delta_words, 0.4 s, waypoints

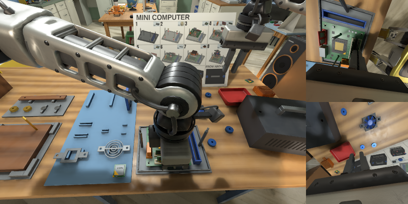R 256 223 386, 0 100 0, -98 0 17, 17. L 39 322 135, 3 100 -1, 3 -1 -100, 3. Base. Head -6 45. Camera 371, 0 70 71, 100 0 0

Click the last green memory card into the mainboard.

R right 0 L down 6 near 1 tipleft 1 close 3 B500500500
